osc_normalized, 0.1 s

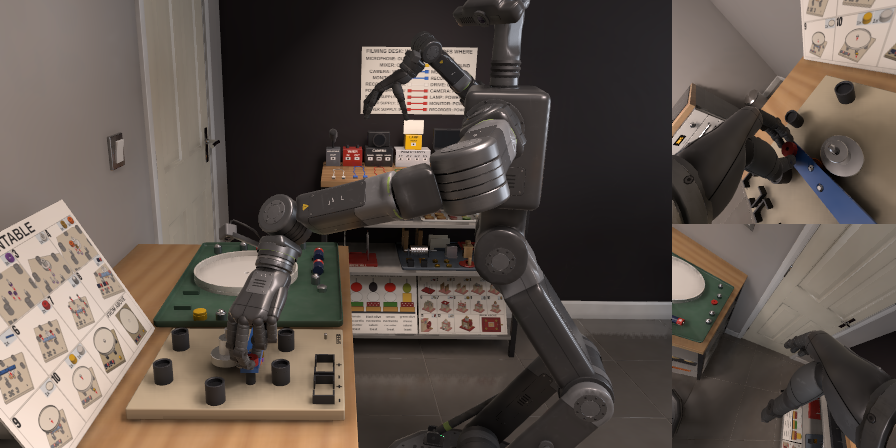R 304 -329 354, 0 0 -100, 100 0 0, 96, tips 15 -12 123, 21 106 124, 4 106 125, -13 107 122, -28 104 102. L 359 618 70, 0 0 -100, -12 -99 0, 17, tips 15 -30 124, 25 -61 126, 7 -61 125, -10 -43 56, -22 -42 51. Base. Camera 40 1368 524, 23 -93 -28, -97 -24 1

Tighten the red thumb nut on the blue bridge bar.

[0.000, 0.000, 0.000, 0.000, 0.000, 0.000, -1.00, 0.000, 0.000, 0.000, 0.000, 0.000, 0.000, 0.000, 0.000, 0.000, 0.000, 0.000, 0.000, 0.000, 0.000, 0.000, 0.000, 0.000, 0.003, 0.000, 0.001, -0.118, 0.96, 0.000, 0.000, 0.000, 0.000, 0.000, 0.000, 0.000, 0.000, 0.000, 0.000, 0.000, 0.000, 0.000, 0.000, 0.000, 0.000, 0.000, 0.000]
